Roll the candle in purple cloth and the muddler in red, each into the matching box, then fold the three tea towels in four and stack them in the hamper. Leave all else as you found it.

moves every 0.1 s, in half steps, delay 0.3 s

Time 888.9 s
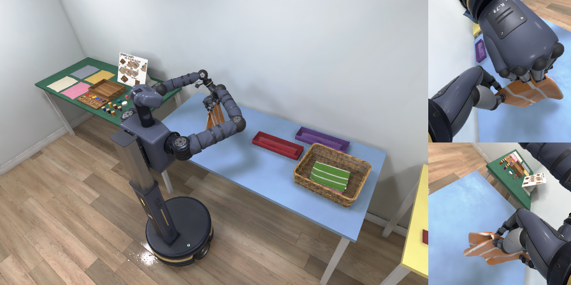C544 R468773614502600507416498554000t514535625i517550625m507545563r490543556l478541551e511737525 L482773635501600499416502554000t515460623i516444624m507455563r490457556l478458551e386738638

R513468501 L509466503499498496500
R513470501500498503500 L509470503499496496500
R513472501501498504500 L509472503
R511476500 L507476504499498499500
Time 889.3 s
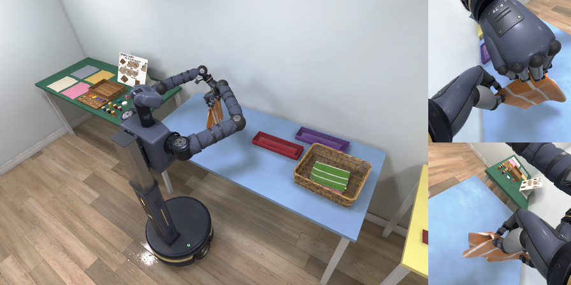C544 R471765614499600509415495552000t515535625i517550625m507545563r490543556l478541551e511734525 L484765635504600497415505552000t515460623i516444624m507455563r490457556l478458551e388734637

R511476500501498501500 L507478501499498499500
R507480498 L504482501499498499500
R506486500501498501500 L504484501
R501492501
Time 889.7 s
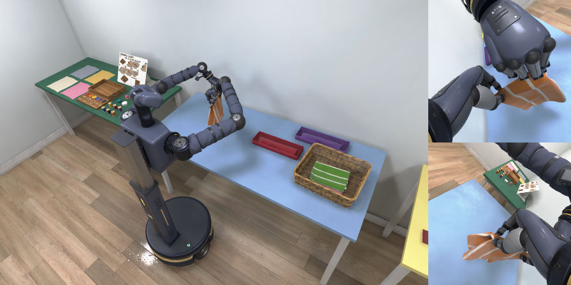C544 R473759614497599510414492551000t515535625i517550625m507545563r490543556l478541551e511732525 L486759636506600496414507550000t515460623i516444624m507455563r490457556l478458551e390732635

hold
hold
hold
hold
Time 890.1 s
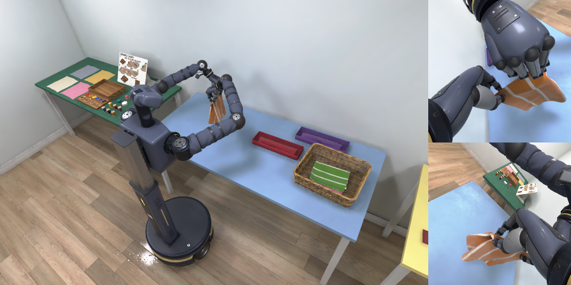C544 R475756614496599511413491549000t515535625i517550625m507545563r490543556l478541551e511732526 L487756636507600495413508549000t515460623i516444624m507455563r490457556l478458551e391731634

hold
hold
hold
hold
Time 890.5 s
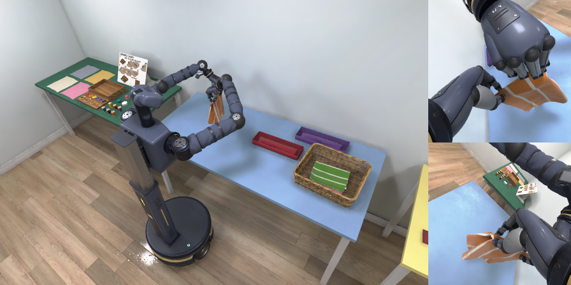C544 R475756614496599511413491549000t515535625i517550625m507545563r490543556l478541551e511732526 L487756636507600496413508549000t515460623i516444624m507455563r490457556l478458551e391731634

hold
hold
hold
hold
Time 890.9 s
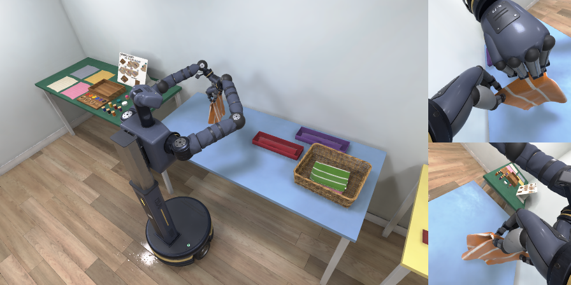C544 R475756614496599511413491549000t515535625i517550625m507545563r490543556l478541551e511732526 L487756636507600496413508549000t515460623i516444624m507455563r490457556l478458551e391731634

hold
hold
hold
hold
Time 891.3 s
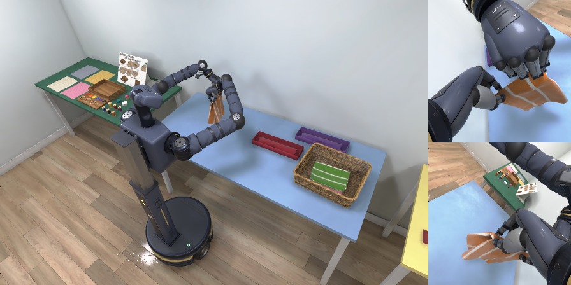C544 R475756614496599511413491549000t515535625i517550625m507545563r490543556l478541551e511732526 L487756636507600496413508549000t515460623i516444624m507455563r490457556l478458551e391731634

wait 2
B500500498
B500500494
B500500487
B500500479
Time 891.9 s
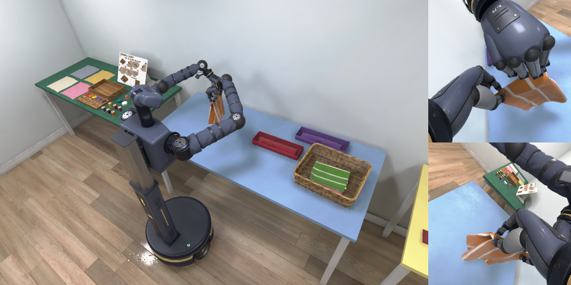C544 R475756614496599511413491549000t515535625i517550625m507545563r490543556l478541551e511732526 L487756636507600496413508549000t515460623i516444624m507455563r490457556l478458551e391731634

R503500497 B500500471
B500500465
L503498497 B500500459
R500498497 B500500453
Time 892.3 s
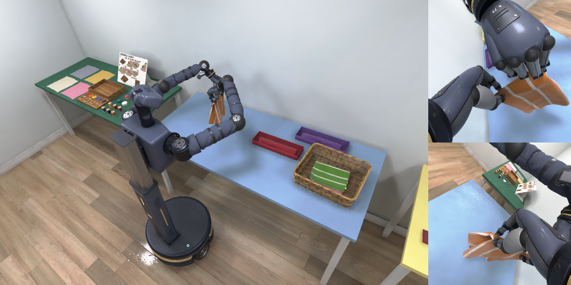C544 R478756611496599511415491552000t515535625i517550625m507545563r490543556l478541551e511732521 L491756633506600495415508552000t515460623i516444624m507455563r490457556l478458551e395731634

B500500447
B500500441
R501500499 L500500497 B500500436
B500500432
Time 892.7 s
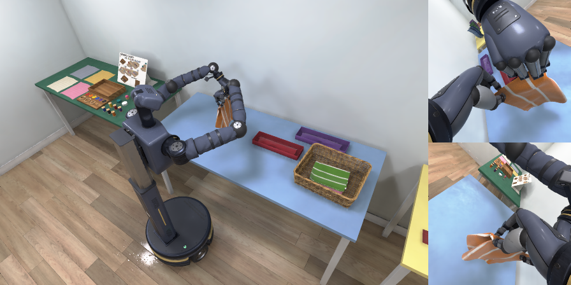C544 R489756599498599511422491562000t514535625i517550625m507545563r490543556l478541551e511732506 L505756618506600494422508562000t515460623i516444624m507455563r490457556l478458551e410730631

R500500497 B500500428
L499500499499500499500 B500500424
B500500421
B499500419
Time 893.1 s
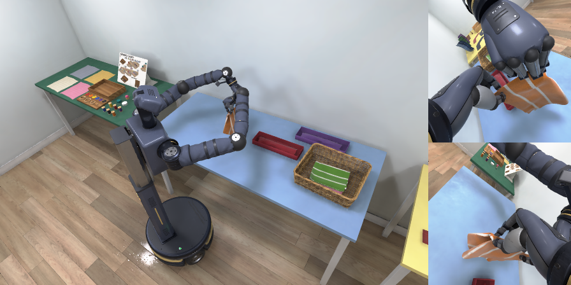C544 R503756577500599511435491575000t514535625i517550625m507545563r490543556l478541551e507732481 L522756593505600494435508576000t516460623i516444624m507455563r490457556l478458551e431731624

L500498497 B499500417
B500500415
B500500414
B500500415
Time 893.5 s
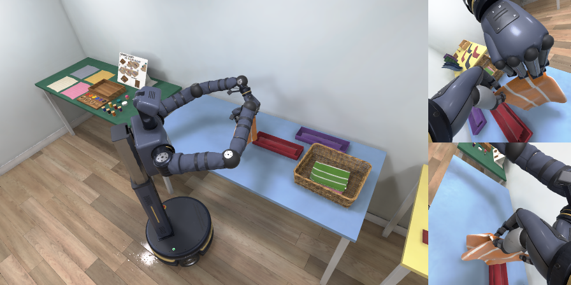C544 R514756547502599511454491588000t514535625i517550625m507545563r490543556l478541551e496732453 L536756558503600492454509589000t516460623i516444624m507455563r490457556l478458551e455731610

B500500415
B500500416
B500500418
B500500421
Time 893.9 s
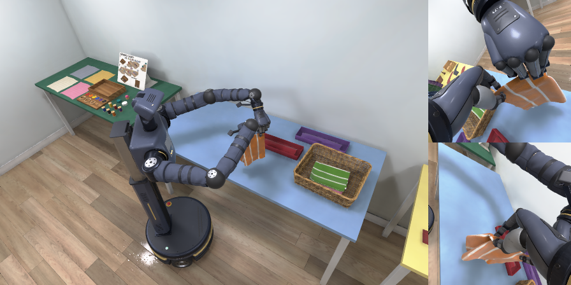C544 R518756512505599510478491597000t514535625i517550625m507545563r490543556l478541551e476732426 L542756517501600491478509597000t516459623i516444624m507455563r490457556l478458551e476731588

B500500423
B500500427
B500500431
L500498503 B500500435
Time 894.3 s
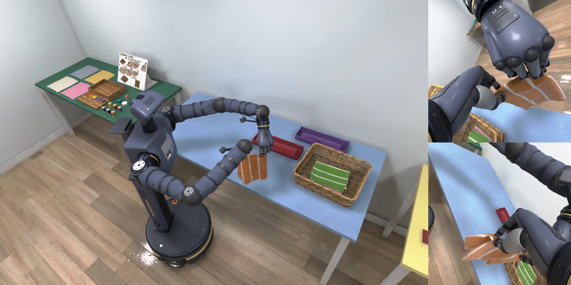C544 R513756479507599509503491600000t514535625i517550625m507545563r490543556l478541551e452732406 L538756478499600491503509600000t516459623i516444624m507455563r490457556l478458551e492731563

B500500440
B500500446
L500500503 B500500452
B500500458
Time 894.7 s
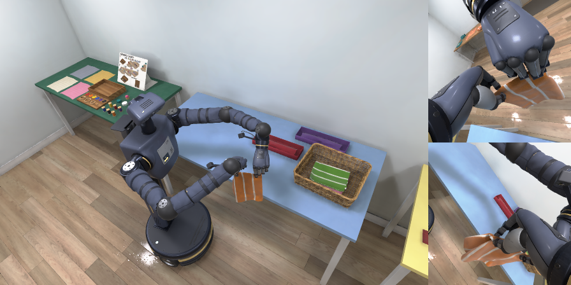C544 R503756452509599507523491597000t514535625i517550625m507545563r490543556l478541551e427732393 L527756446497600492524509597000t516459623i516444624m507455563r490457556l478458551e499731539

R500500503 B500500464
L501500501 B499500471
B499500478
R501498504 B500500485
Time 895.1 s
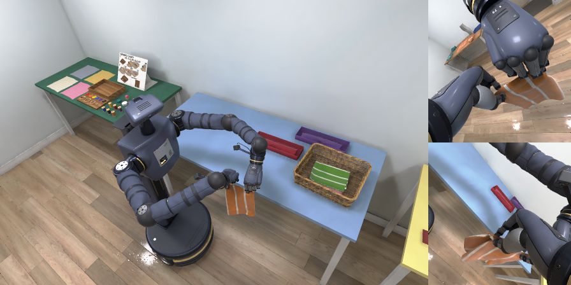C544 R492756435510599506537491592000t514535625i517550625m507545563r490543556l478541551e409732388 L515756426496600492538509592000t516459623i516444624m507455563r490457556l478458551e502731521

L501498504 B501500492
hold
B504500500
B510500500
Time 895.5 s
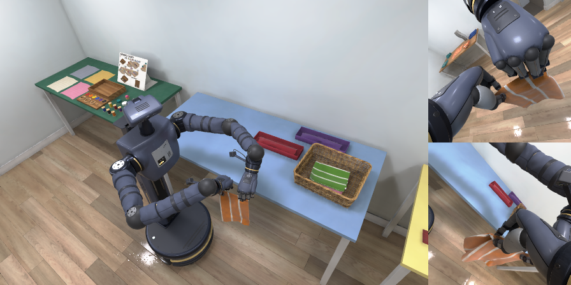C544 R486756428511599505544491589000t514535625i517550625m507545563r490543556l478541551e400732386 L508756417496600493544509589000t516459623i516444624m507455563r490457556l478458551e502731513

B516500501
B520500501
B525500501
B530500501
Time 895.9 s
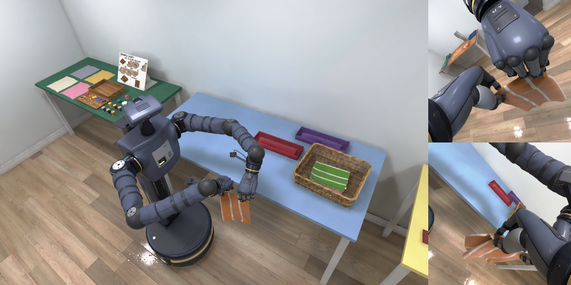C544 R487755426511599505544491589000t514535625i517550625m507545563r490543556l478541551e401732385 L509756415496600492545509589000t516459623i516444624m507455563r490457556l478458551e503731511

B535500501
B540500501
B544500501
B548500500
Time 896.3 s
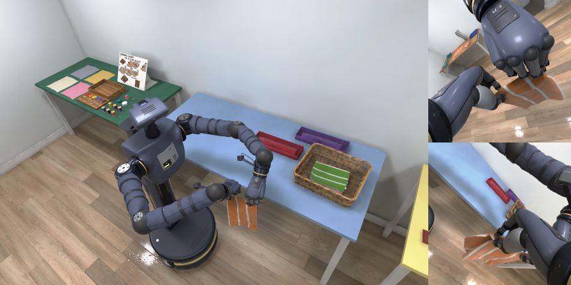C544 R496756420511599505544491589000t514535625i517550625m507545563r490543556l478541551e409732379 L518756409496600492545509589000t516459623i516444624m507455563r490457556l478458551e512731505

B552500500
B555500500
B558500501
B561500501
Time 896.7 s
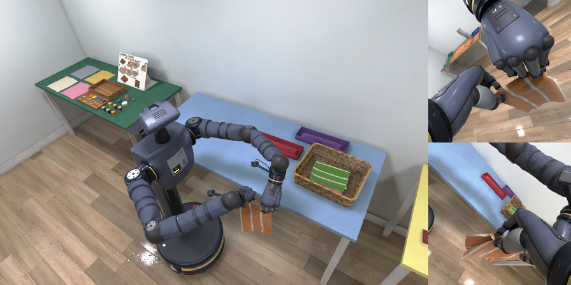C544 R511756409511599505544491589000t514535625i517550625m507545563r490543556l478541551e425732368 L533756398496600492544509589000t516459623i516444624m507455563r490457556l478458551e527731494

B564500500
B566500500
B568500500
B569500501
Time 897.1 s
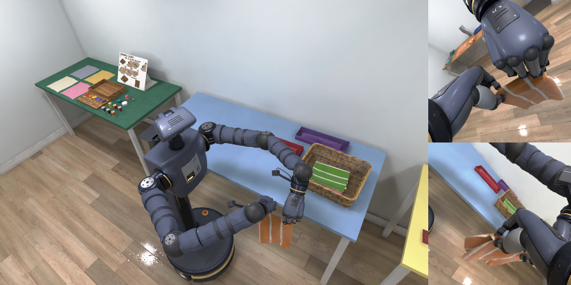C544 R531756394511599505544491589000t514535625i517550625m507545563r490543556l478541551e445732353 L553756383496600492544509589000t516459623i516444624m507455563r490457556l478458551e547731479

B571500500
B571500500
B571500500
B571500501
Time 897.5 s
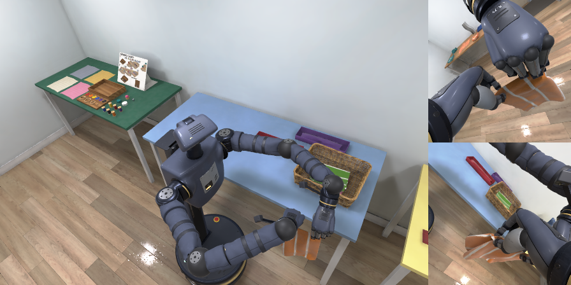C544 R555756377511599505544491589000t514535625i517550625m507545563r490543556l478541551e468732336 L577756366496600492544509589000t516459623i516444624m507455563r490457556l478458551e570731462

B571500501
B571500501
B569500500
B567500500
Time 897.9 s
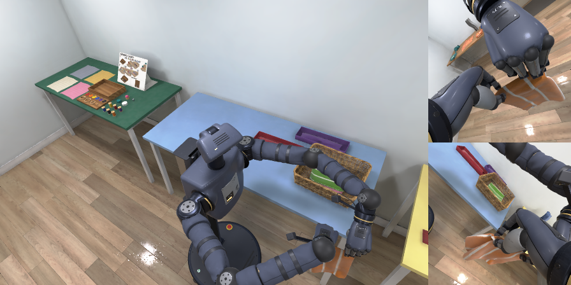C544 R580756359510599505544491589000t514535625i517550625m507545563r490543556l478541551e493732318 L602756348495600492544509589000t516459623i516444624m507455563r490457556l478458551e595731444

B565500500
B563500500
B560500500
B557500501
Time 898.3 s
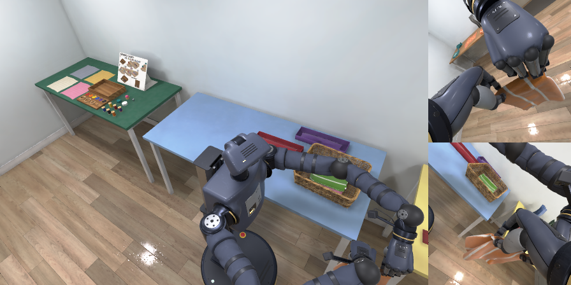C544 R604756341510599505544491589000t514535625i517550625m507545563r490543556l478541551e517732300 L626756330495600493544509589000t516459623i516444624m507455563r490457556l478458551e619731427

B554500501
B551500500
B547500500
B542500500
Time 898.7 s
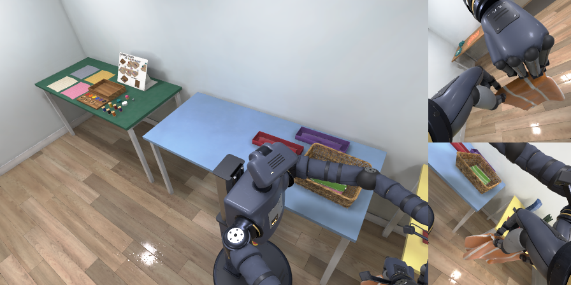C544 R625756326510599505544491589000t514535625i517550625m507545563r490543556l478541551e539732285 L648756315495600493544509589000t516459623i516444624m507455563r490457556l478458551e640731411

B537500500
R497498503 L497498503 B533500500
B529500500
B524500500
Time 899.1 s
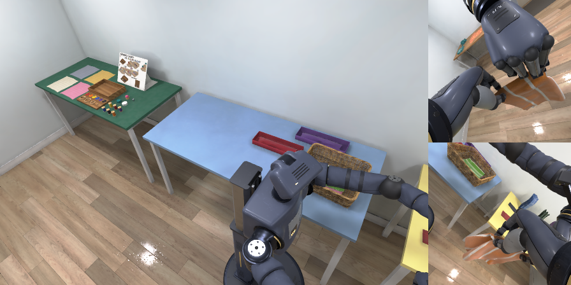C544 R642756314510599505544491589000t514535625i517550625m507545563r490543556l478541551e555732273 L664756303495600493544509589000t516459623i516444624m507455563r490457556l478458551e657731399

B518500500
B513500500
B508500500
B503500501
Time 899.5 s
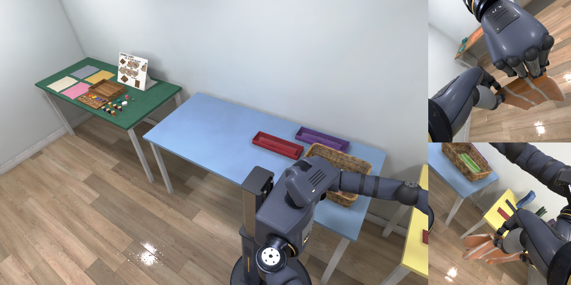C544 R652756306510599505544491589000t514535625i517550625m507545563r490543556l478541551e566732265 L675756296495600493544509589000t516459623i516444624m507455563r490457556l478458551e667731392

B500500505
B500500512
B501500521
R503500503 L503500503 B502500530
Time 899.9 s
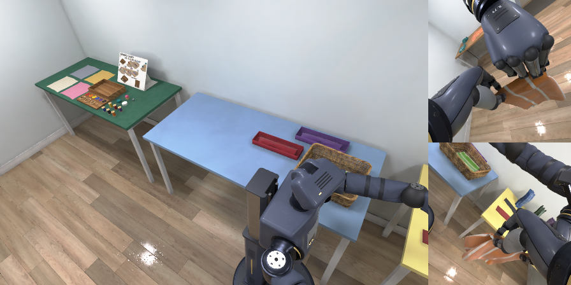C544 R655756304510599505544491590000t514535625i517550625m507545563r490543556l478541551e569732263 L678756294495600493544509589000t516459623i516444624m507455563r490457556l478458551e670731390

B503500539
L503500503 B503500546
B503500553
R500500503 B503500560
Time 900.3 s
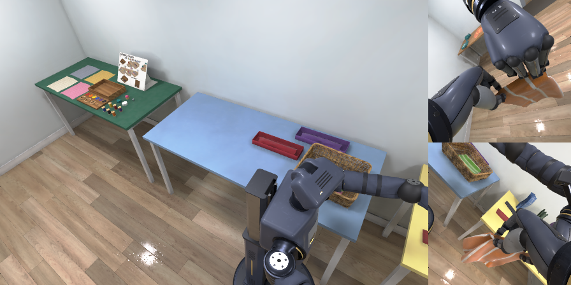C544 R660756310510599506538491592000t514535625i517550625m507545563r490543556l478541551e577732264 L683756301496600492539509592000t516459623i516444624m507455563r490457556l478458551e670731396

L500498503 B504500566
B504500570
L501500504500498500500 B504500574
B505500578
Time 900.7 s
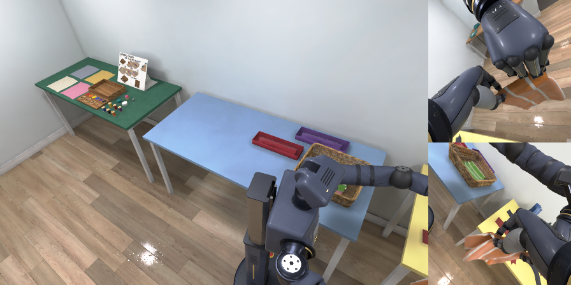C544 R673756328509599507524491597000t514535625i517550625m507545563r490543556l478541551e597732269 L697756322497600492524509597000t516459623i516444624m507455563r490457556l478458551e669731414

R497498503 B505500581
B505500583
B505500584
B505500584
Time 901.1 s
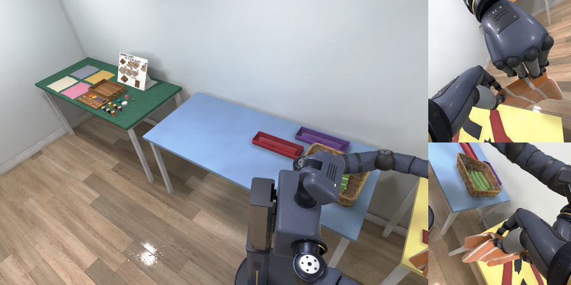C544 R685756355507599509502491600000t514535625i517550625m507545563r490543556l478541551e624732282 L710756355499600491501509600000t516459623i516444624m507455563r490457556l478458551e663731440

B505500583
B505500581
B505500578
B504500574
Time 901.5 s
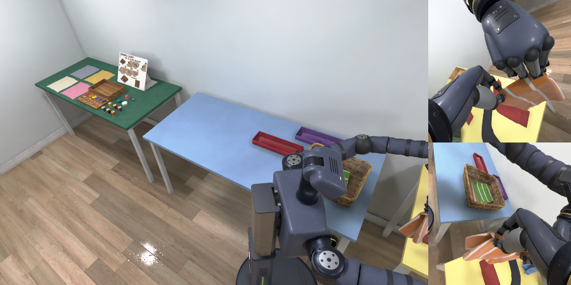C544 R692756389505599510477491597000t514535625i517550625m507545563r490543556l478541551e651732303 L716756395501600491477509597000t516459623i516444624m507455563r490457556l478458551e649731465

B504500569
B504500564
B504500558
L500500497 B503500551
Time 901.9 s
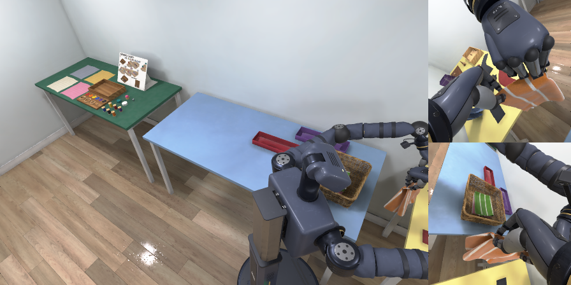C544 R690756421502599511455491589000t514535625i517550625m507545563r490543556l478541551e671732327 L712756433503600492455509589000t516459623i516444624m507455563r490457556l478458551e631731485

R500498497 B503500544
B503500536
L501498496 B502500528
R503500497 B501500519
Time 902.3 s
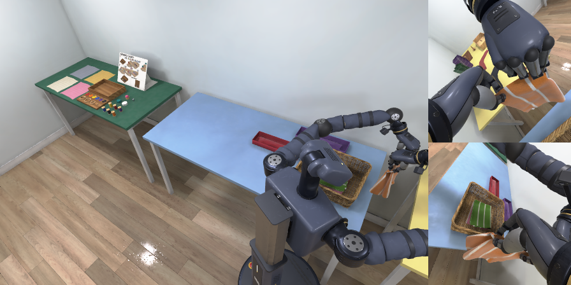C544 R684756445500599511440491580000t514535625i517550625m507545563r490543556l478541551e681732349 L703756460505600493440509579000t516459623i516444624m507455563r490457556l478458551e614731497

R501500496 B501500510
L501500496
hold
R501500499 L501500499500502500500
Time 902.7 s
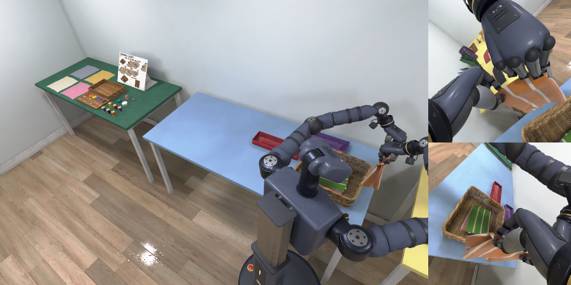C544 R679756456499599511434491574000t514535625i517550625m507545563r490543556l478541551e685732360 L698756473505600493433509574000t516459623i516444624m507455563r490457556l478458551e606731502

hold
hold
hold
hold
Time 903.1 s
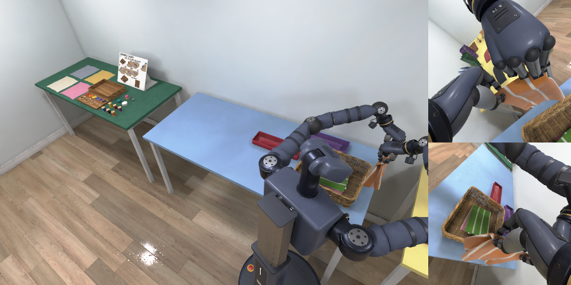C544 R679756456499599512433491574000t514535625i517550625m507545563r490543556l478541551e685732361 L698756473505600493433509574000t516459623i516444624m507455563r490457556l478458551e606731502

hold
hold
hold
hold
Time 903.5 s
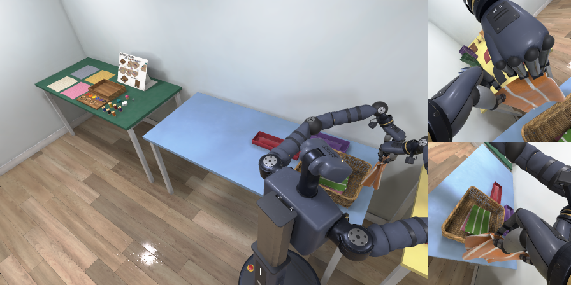C544 R679756456499599512433491574000t514535625i517550625m507545563r490543556l478541551e685732361 L698756473505600493433509574000t516459623i516444624m507455563r490457556l478458551e606731502

hold
hold
hold
hold
